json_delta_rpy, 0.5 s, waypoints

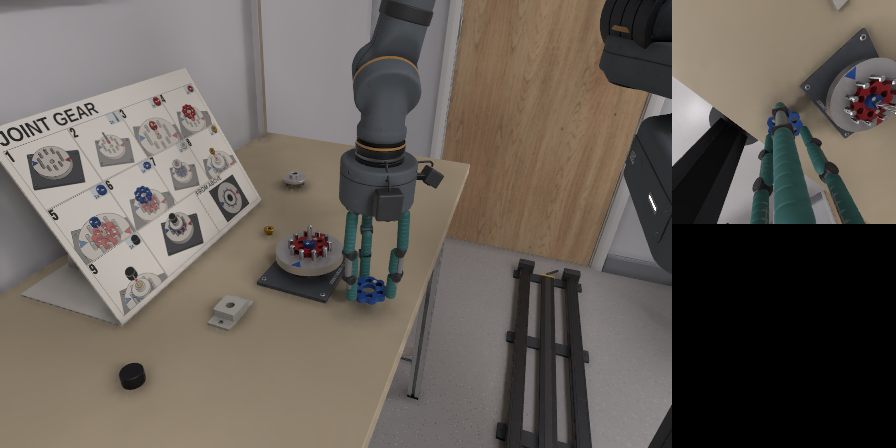R 451 44 40, 1 1 -100, 100 -1 1, 51. Base. Camera 299 591 464, 31 -81 -50, -93 -37 2

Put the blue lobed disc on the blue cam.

{"arm": {"position": {"x": 23.0, "y": -8.7, "z": 48.2}, "rotation": {"roll": -0.5, "pitch": 0.5, "yaw": -48.2}, "grip": 0.38}, "base": {"forward": 0.0, "left": 0.2, "turn_left": 0.0}}
